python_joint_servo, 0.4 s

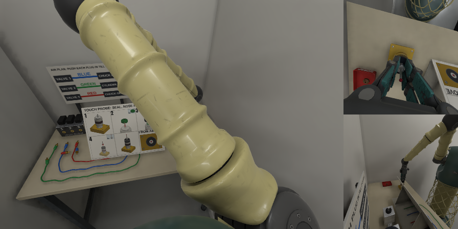R joints 127 -10 -48 127 74 -43 116, 498 -498 145, 1 0 -100, 54 84 0, 15. Torso joints 779. Base. Head -40 40. Camera 116 -55 737, 59 -49 -64, -64 -77 0
arm.servo_j([2.217, -0.175, -0.831, 2.223, 1.299, -0.755, 2.025])
arm.gripper.move(0.015)
torso.move(0.779)
base.move(0.000, 0.000, 0.000)
head.move(-0.690, 0.698)

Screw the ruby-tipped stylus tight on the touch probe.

arm.servo_j([2.217, -0.176, -0.829, 2.223, 1.299, -0.755, 2.027])
arm.gripper.move(0.046)
head.move(-0.687, 0.697)
